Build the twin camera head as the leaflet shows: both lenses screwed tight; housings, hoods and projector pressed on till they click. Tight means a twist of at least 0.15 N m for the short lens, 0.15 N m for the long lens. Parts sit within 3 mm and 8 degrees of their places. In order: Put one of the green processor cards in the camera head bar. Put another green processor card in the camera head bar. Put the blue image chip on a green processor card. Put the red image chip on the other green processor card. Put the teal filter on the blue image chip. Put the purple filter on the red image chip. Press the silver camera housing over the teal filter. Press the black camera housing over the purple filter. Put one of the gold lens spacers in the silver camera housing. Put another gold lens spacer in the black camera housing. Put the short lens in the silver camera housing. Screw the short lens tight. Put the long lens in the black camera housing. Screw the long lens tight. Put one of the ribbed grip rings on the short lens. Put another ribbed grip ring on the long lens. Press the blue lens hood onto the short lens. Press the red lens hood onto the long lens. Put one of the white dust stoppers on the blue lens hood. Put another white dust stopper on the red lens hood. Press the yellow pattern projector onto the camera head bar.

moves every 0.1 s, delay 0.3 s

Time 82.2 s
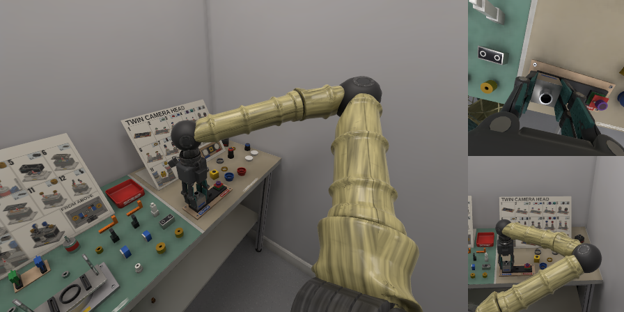C531 R467612365500600501560500580041e584531379 E459531

hold
hold
R499500500500500500500
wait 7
R500500500500500500510
R500500500500500500507
hold
hold
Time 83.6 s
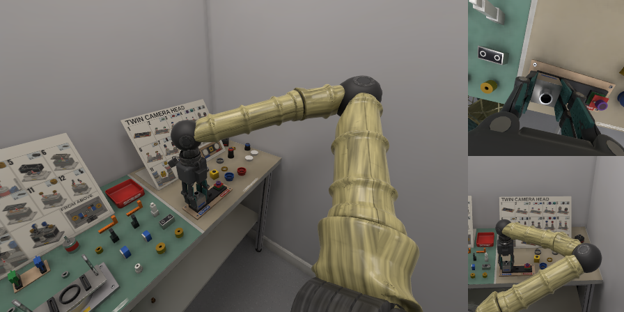C531 R467612364500600501560500580042e584531379 E459531

R499498499
R499492499
R500484499500500500507
R500473499
R500466501e504492494
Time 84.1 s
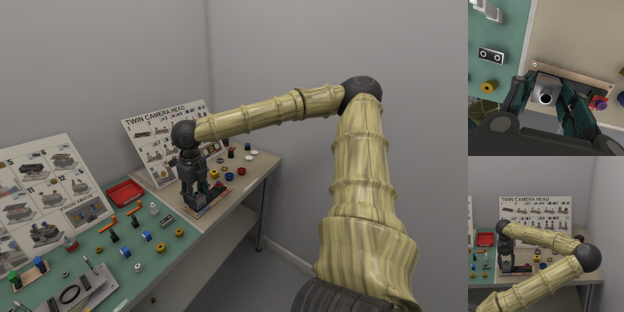C531 R467611364500600500560500580049e584531379 E459531

R503472508500502499500
R508483517499505499500
R514490531499508500500
R519494541500510500500e521516498
R521497547501511500500e520518498
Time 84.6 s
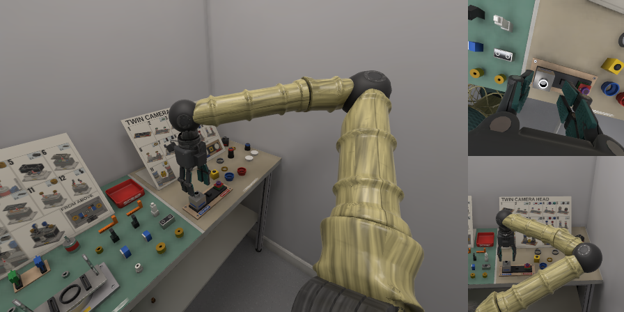C531 R469598367500600501562499579056e586528376 E459531

R521498549501512500500e517516498
R520498549500512499500e513513499
R520499550500512499500e509511500
R518501551501512499500e507509500
R518500551501512500500e504507500
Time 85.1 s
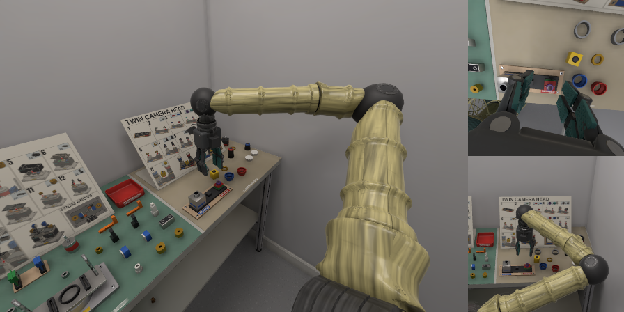C531 R477595387499600500575501567056e596535374 E459531

R517500551501512500500e502505501
R516501551502512499500e499503502
R515501551502512499500
R514502551501512500500
R513502552501512500500
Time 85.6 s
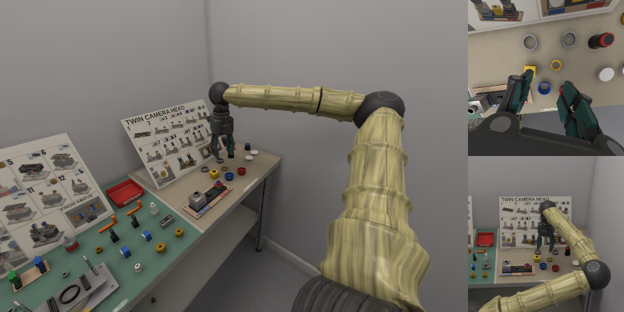C531 R488595418500600499589501546056e600540375 E459531

R511502553501512500500e484496507
R509502553501512499500e480497509
R507504553502512499500e476497511
R504505553502512500500e471496512
R500504553502512500500e465496513
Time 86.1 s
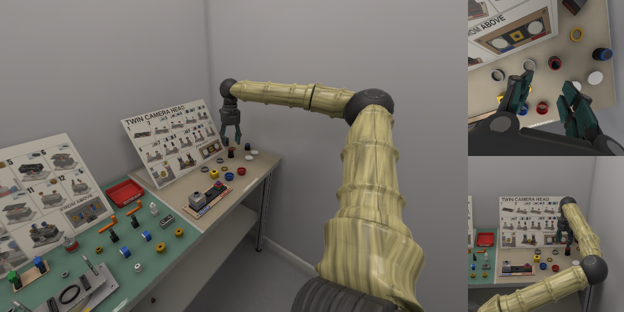C531 R495597446500600498597501525056e594539377 E459531

R494505552502512500500e458498515
R487507550502512500500e452501517
R478508543501511500500e448503516
R473508534501509500500e449505514
R475507521502507499500e462505509
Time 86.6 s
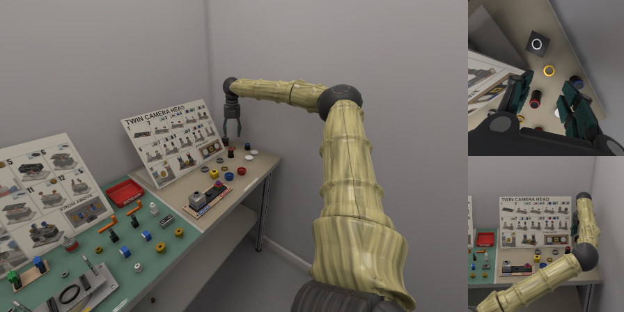C531 R496599475500600499600500503056e577537384 E459531

R481504510502505499500
R489501503
hold
hold
hold
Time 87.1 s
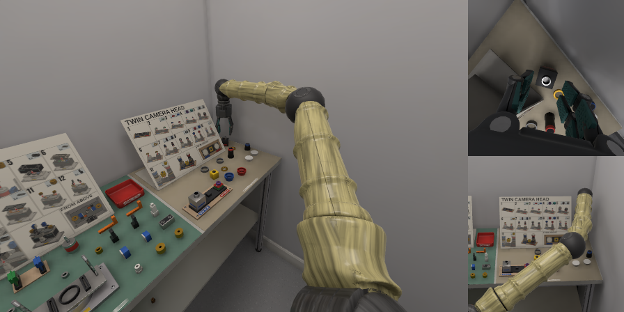C531 R485603488501600499599499489056e554540390 E459531

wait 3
R500499499
hold
R500498499
hold
hold
R500501500
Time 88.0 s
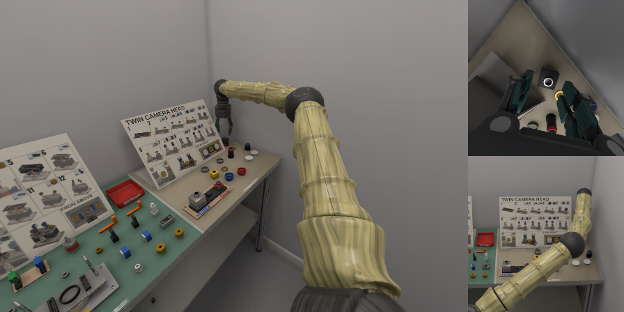C531 R485603488500600500599500489056e553540390 E459531

R502506501
R504512501500499500500
R503520501
R501525500
R499523500
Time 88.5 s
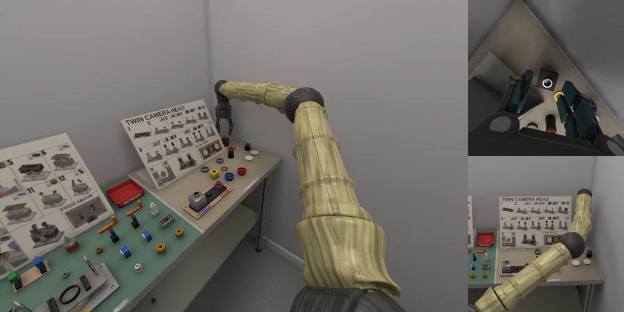C531 R486605488500600500599499489056e554540390 E459531

R500516499
R500509499
R500503499
hold
R500499499500500500473
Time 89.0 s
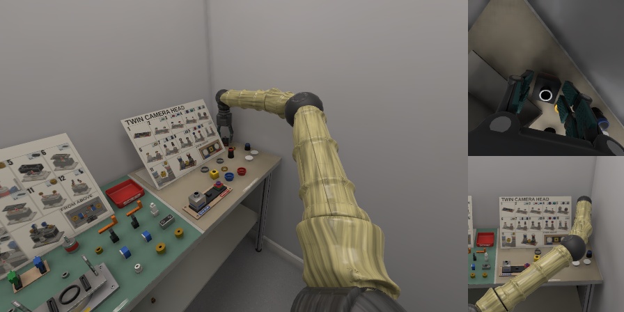C531 R486616489500600500600499490056e554544391 E459531

hold
hold
hold
hold
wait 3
R500498500
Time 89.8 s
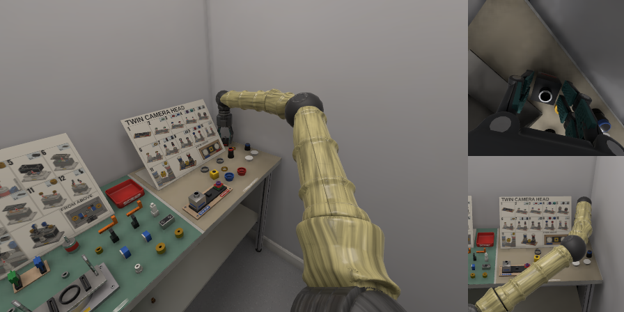C531 R486617489500600500600500490048e554544391 E459531

R503493498500499500500
R508486495500497500500e513497496
R519478487501493500500e528494494
R527474478500490500500
R528473468499488500500
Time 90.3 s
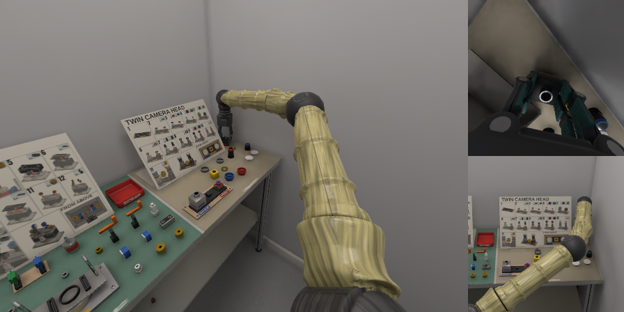C531 R487616488500600499600500491041e555544391 E459531

R524475459499486500500
R516479452499486500500e549498482
R510483448499486499500e544503484
R504487446499486499500e537505486
R499490445498486500500e532506487
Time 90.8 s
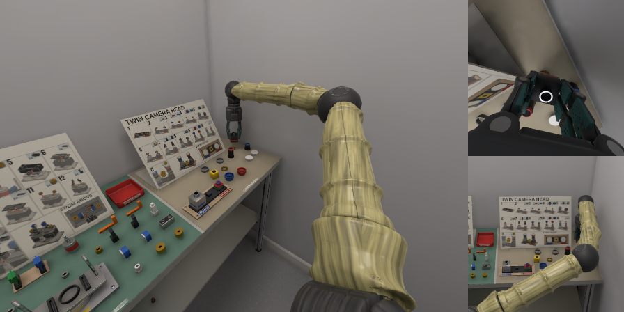C531 R500602473500600501599500512041e577539384 E459531

R495492445498486500500e526507489
R492494445499486499500e521507491
R490497445499486499500
R489498445499486500500
R487499446498486500500
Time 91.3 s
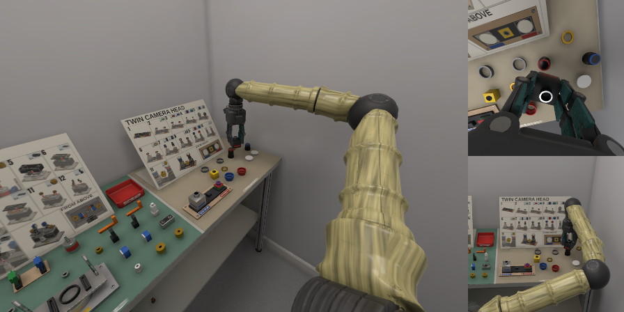C531 R500597444500600501593500537041e598542377 E459531

R485501446498486500500
R483503447499486500500e504502498
R483503447499486500500e501502500
R483504449499486500500
R482506451499487500500
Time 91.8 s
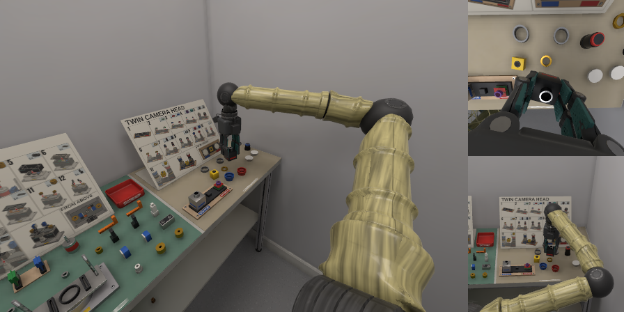C531 R494597415500600501580499560041e606544373 E459531

R484507458499489500500
R487508466499491500500
R491509478499494500500
R495509488499496500500
R497506495
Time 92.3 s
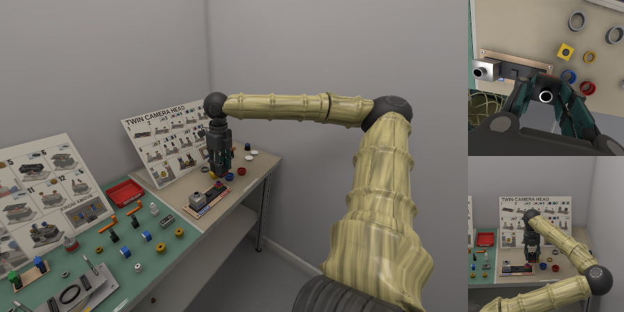C531 R487599392500600501565499576041e605543373 E459531

hold
hold
hold
hold
hold
hold
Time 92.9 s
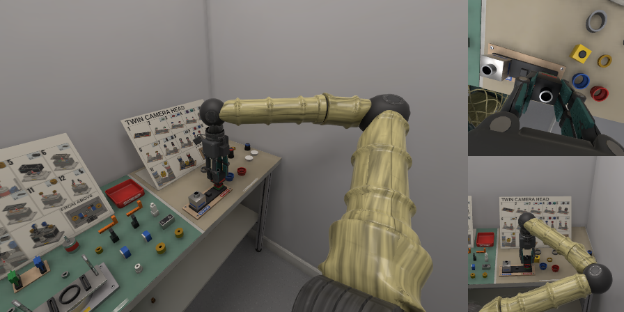C531 R484603386500600500560500580041e603542374 E459531

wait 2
R500500500
R499502500
R499503500
R499504500
R500505500e500506502
R500505500
R500505500
R500505499
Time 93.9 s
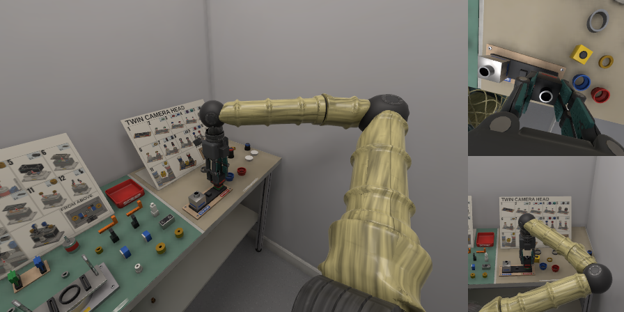C531 R484604386500600500560500580041e603542374 E459531

R500505499
R500505500
R499505500
R499505499
R500505499
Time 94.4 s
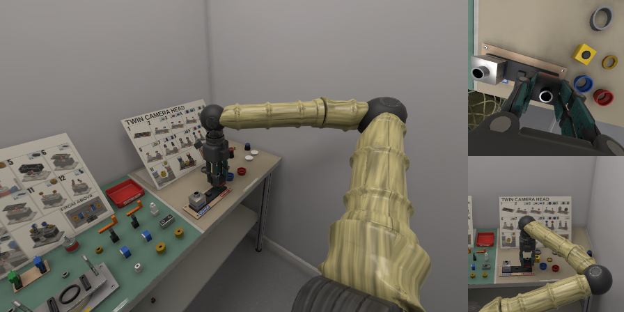C531 R484607386500600500560500580041e603544374 E459531

R500505500
R500505500
R499505500
R499506500
R500507500
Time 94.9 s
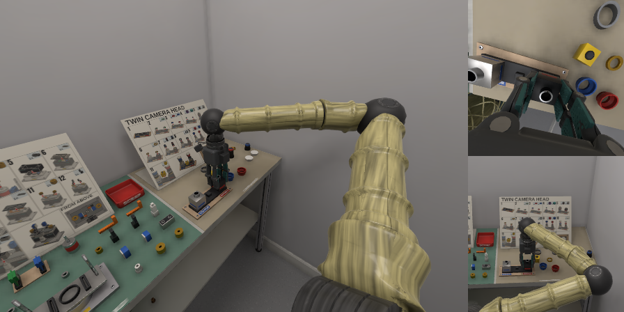C531 R484610386500600500560500580041e603545375 E459531

R500509500
R500511500
R500512500
hold
hold
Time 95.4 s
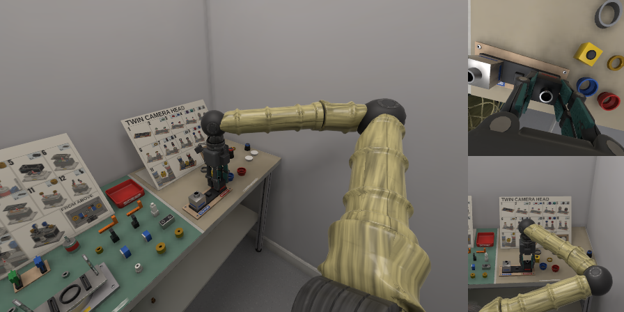C531 R484611386500600500560500580041e603545375 E459531

hold
R499509500
R499508500
R499506500
R499504500
R499503500
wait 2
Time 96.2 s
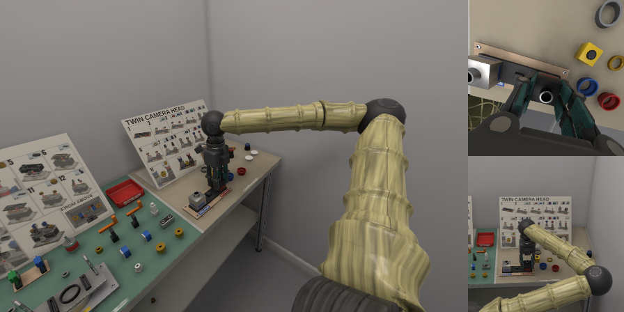C531 R484612386500600501560500580041e603545375 E459531

R499500500500500500500
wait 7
R500500500500500500510
R500500500500500500507
hold
hold
hold
hold
hold
R499499499
R499498499
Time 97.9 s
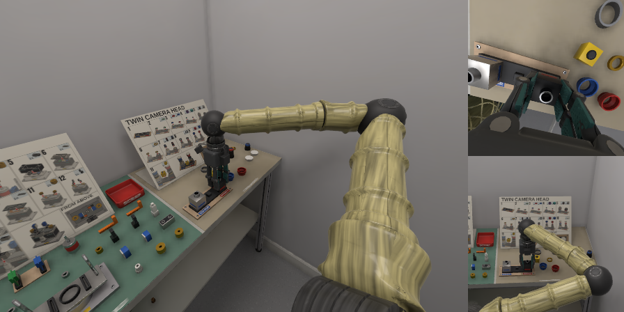C531 R484612386500600501560499580045e603545375 E459531

R499493500
R499485500
R500473501
R500465505499500500495
R501468518
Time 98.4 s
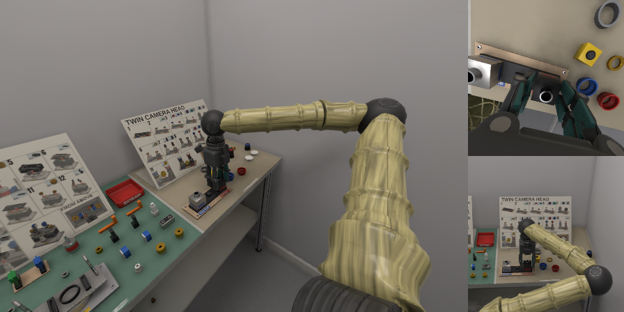C531 R484611386500600501560500580049e603544375 E459531

R503479532e497496500
R504494543e496502503
R505506548e494504505
R505515548e493505506
R504520545e493506507
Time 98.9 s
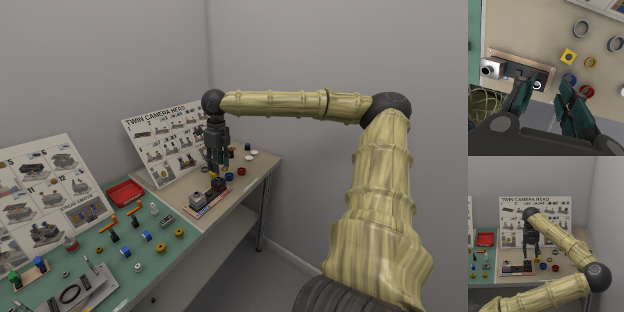C531 R485597392500600500560500580044e603540373 E459531

R504524539
R503525532
R501522520
R500516509
R500508502
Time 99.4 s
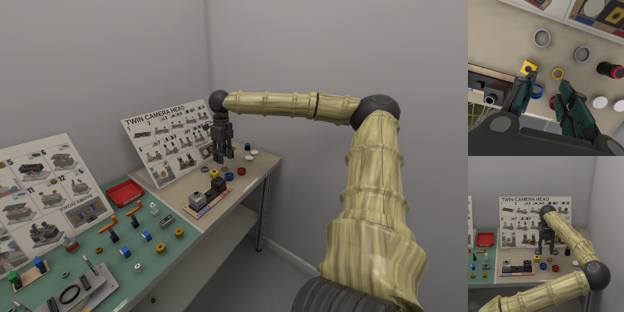C531 R487603416500600499560501580044e599543376 E459531

hold
hold
hold
hold
R500504499
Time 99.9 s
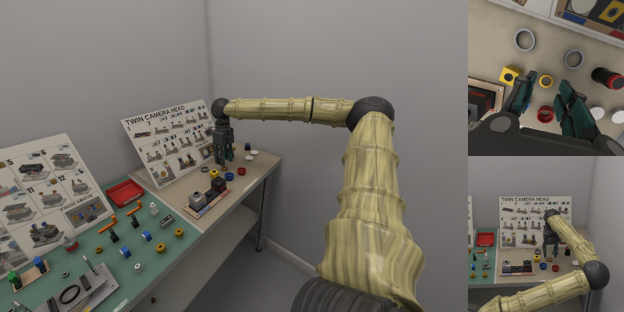C531 R488611424500600499560500580044e597544378 E459531

R500509499
R500515500
R499517500
R500515499
R500511499
R500506500
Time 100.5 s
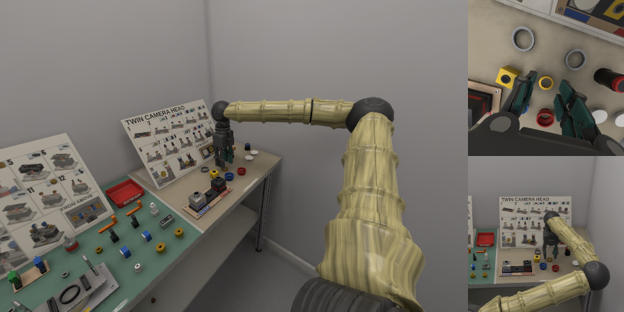C531 R488615424500600500560500580043e597545378 E459531

R499503500
hold
R500500499
R500500499501500500480e500504501
hold
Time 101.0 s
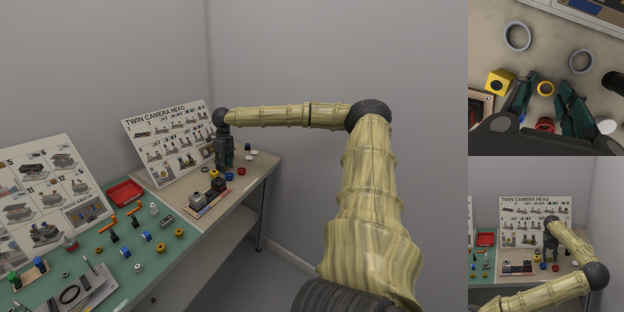C531 R488620424500600500560500580044e597546379 E459531

R500500500500500500500
hold
R500498499
R500490498500500500493
R499480496500500500504
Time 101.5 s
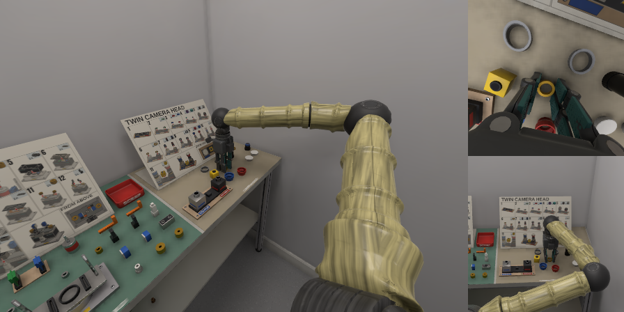C531 R488620424500600500560500580029e597547379 E459531

R495469487
R491463476
R487465464e499488496
R484472455e497488497
R482480450e495488498
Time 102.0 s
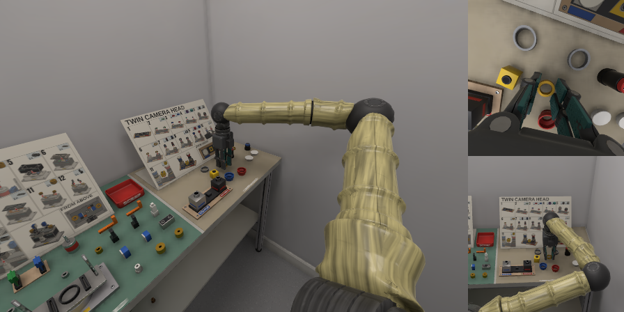C531 R487613422500600500560500580029e598545377 E459531

R481485447
R481490446
R480493445
R480497446e485484500
R481500448e483485501
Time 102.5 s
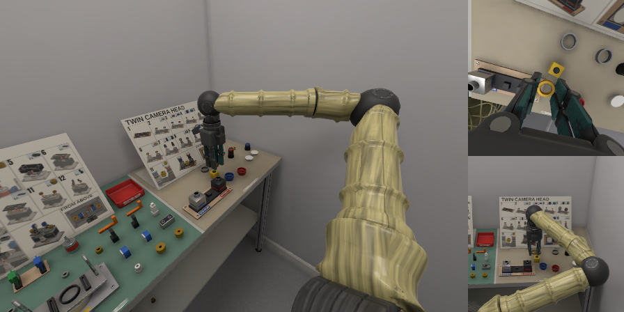C531 R480600401500600501560499580029e596538376 E459531

R484504455e484486501
R487506463e485488501
R492509476e489495502
R495510487e494499502
R498507495e497502502
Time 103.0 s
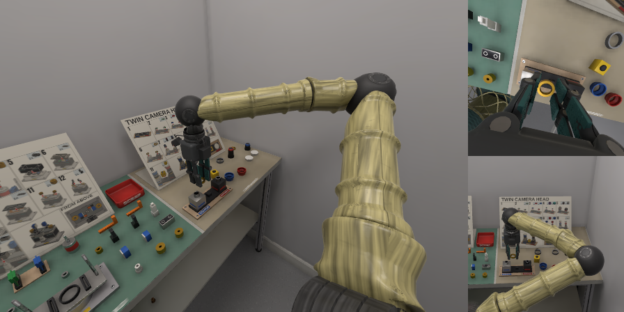C531 R470598373500600501560499580029e588528375 E459531

hold
hold
hold
hold
R500500500
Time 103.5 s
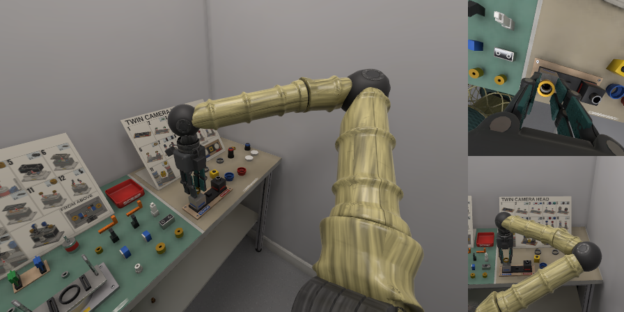C531 R468601364500600500560500580029e585527376 E459531

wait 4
R499500500
hold
hold
hold
R500501500
R500503500
R500505499
R500505499
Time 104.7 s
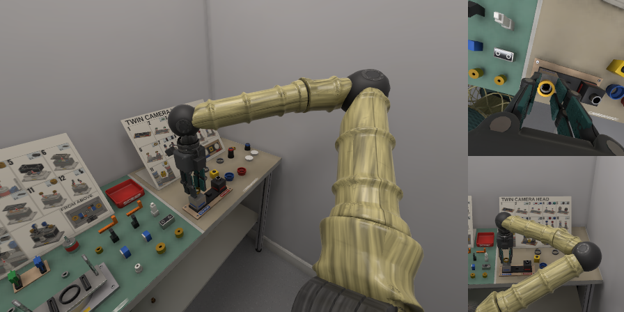C531 R467602364500600500560500580029e585527376 E459531

R500505500
R500505500
R500506500
R500500500
hold
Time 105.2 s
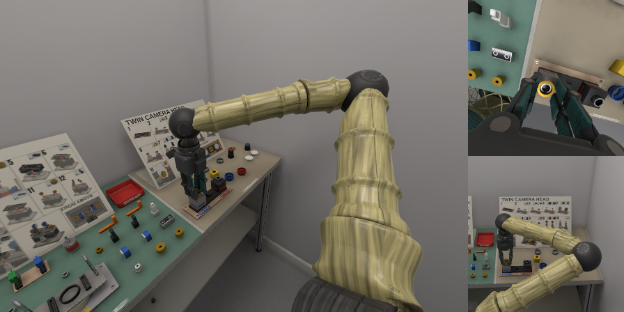C531 R467604364500600500560500580029e585527376 E459531

hold
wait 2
R499499499
hold
hold
R500501500
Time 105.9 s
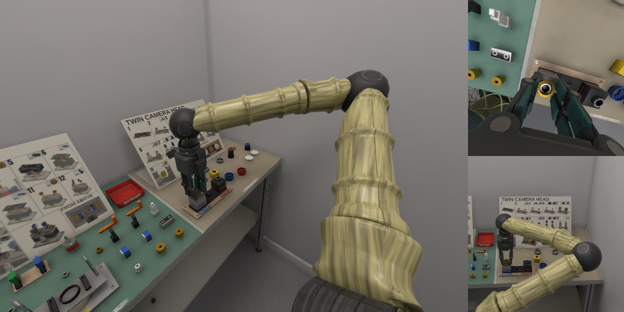C531 R468604364500600500560500580029e585527376 E459531

R500503500
R500504500
R500505500
R500507500
R500500500
hold
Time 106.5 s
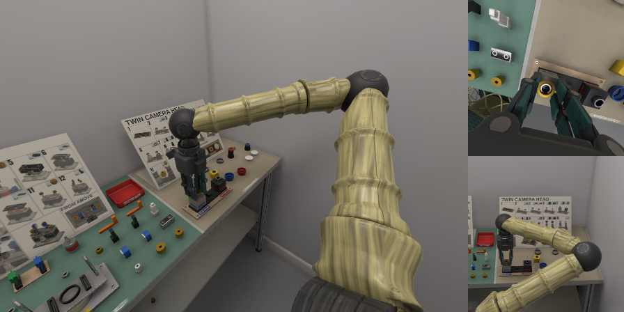C531 R467604365500600500560500580029e585527377 E459531

hold
hold
hold
hold
hold
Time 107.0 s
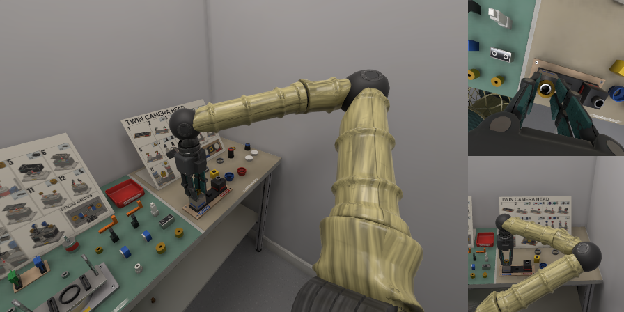C531 R468604365500600500560500580029e585527376 E459531

R499497499
R500494499
hold
hold
R499500500
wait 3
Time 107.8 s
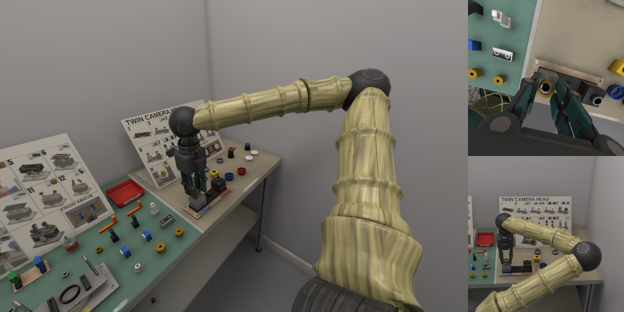C531 R468603364500600500560500580029e585527376 E459531

hold
R501500499503500503500
R502500499505500505500
R502500498505500507500
R501500499505500507500
R501499499505500506500
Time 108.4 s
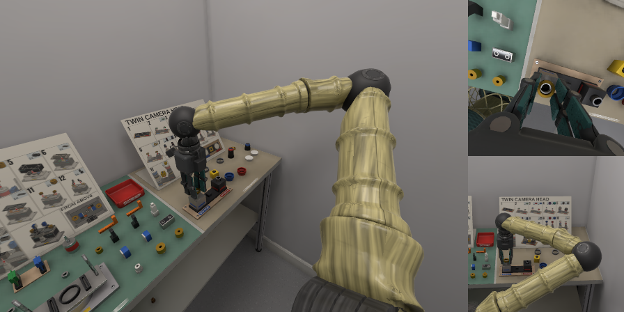C531 R467603364499600500560500580029e586527376 E459531

R501499499503500504500
hold
hold
hold
hold
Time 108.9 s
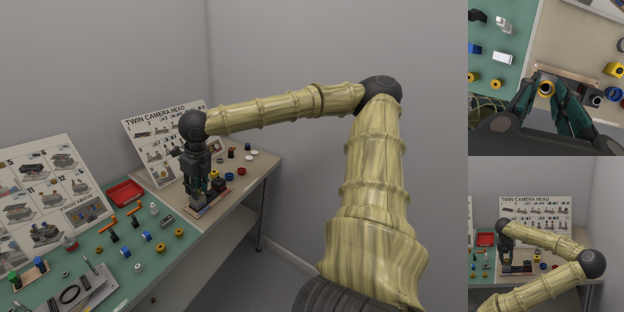C531 R468603364487599510560500580029e593530374 E459531

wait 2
R500501499
R500502499
R499503499
R499503499
R500503499
R500503500
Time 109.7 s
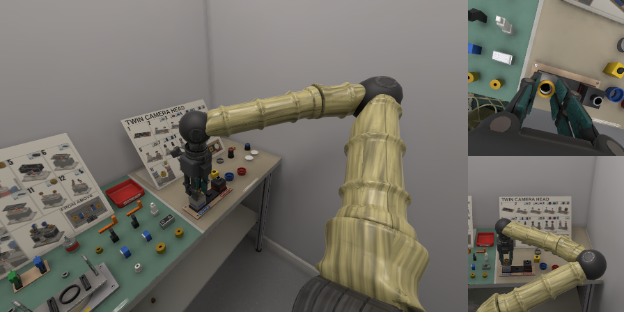C531 R468603364487599510560500580029e593531374 E459531

R500504500500500500500
R500505500500500499500
R500504499498500497500
R499502499497500495500
R499502499496500495500e490497504
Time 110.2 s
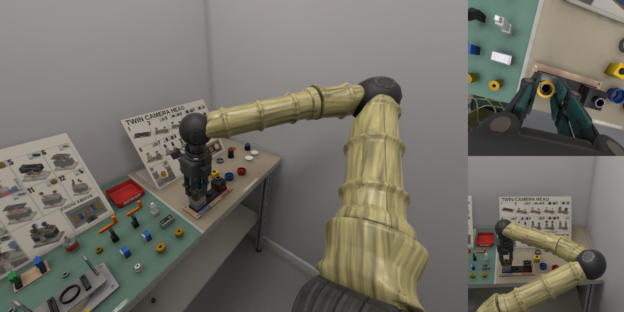C531 R468604364487599510560500580029e593531374 E459531

R499501499497500497500
hold
R500500499
R500500499500500499500
hold
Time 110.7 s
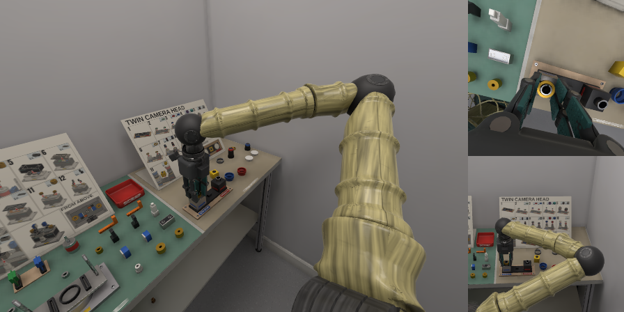C531 R468606364493600505560500580029e589530376 E459531

hold
R500500499500500500510
hold
hold
hold
